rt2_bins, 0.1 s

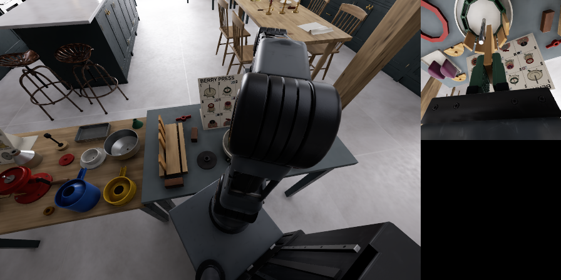R 290 -247 1141, 1 1 -100, 58 81 1, 9. Base. Camera 0 127 1522, 48 -31 -82, -55 -84 0

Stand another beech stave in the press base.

0 120 111 126 128 128 126 254 128 128 128
